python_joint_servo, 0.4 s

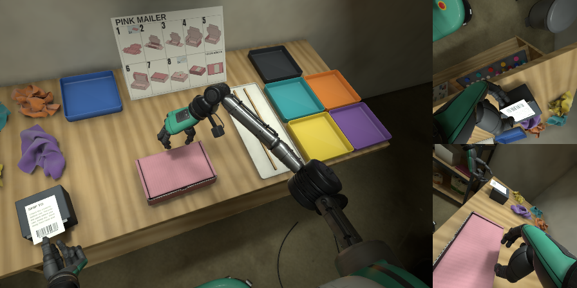R joints 74 15 -55 54 85 -77 -54, 605 -24 943, 0 0 -100, 13 99 0, 43, tips 15 18 124, 24 76 125, 6 76 125, -10 40 66, -21 39 60. L joints 64 92 -97 136 7 -52 -81, 427 358 894, 96 25 -11, 9 12 99, 31, tips 15 -24 125, 24 -70 126, 6 -70 125, -10 -40 66, -21 -39 60. Torso joints 272. Base. Camera 185 103 1654, 45 -29 -84, -35 -93 13
right.servo_j([1.285, 0.256, -0.952, 0.948, 1.480, -1.343, -0.939])
right.gripper.move(0.043)
right.move_thumb(0.015, 0.018, 0.124)
right.move_index(0.024, 0.076, 0.125)
right.move_middle(0.006, 0.076, 0.125)
right.move_ring(-0.010, 0.040, 0.066)
right.move_little(-0.021, 0.039, 0.060)
left.servo_j([1.112, 1.611, -1.685, 2.380, 0.121, -0.902, -1.409])
left.gripper.move(0.031)
left.move_thumb(0.015, -0.024, 0.125)
left.move_index(0.024, -0.070, 0.126)
left.move_middle(0.006, -0.070, 0.125)
left.move_ring(-0.010, -0.040, 0.066)
left.move_little(-0.021, -0.039, 0.060)
torso.move(0.272)
base.move(0.000, 0.000, 0.000)

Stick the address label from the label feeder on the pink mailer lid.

right.servo_j([1.284, 0.257, -0.951, 0.950, 1.480, -1.344, -0.938])
right.move_thumb(0.015, 0.017, 0.124)
left.servo_j([1.045, 1.603, -1.742, 2.315, -0.124, -0.841, -1.374])
left.move_index(0.023, -0.070, 0.126)
left.move_little(-0.021, -0.039, 0.059)
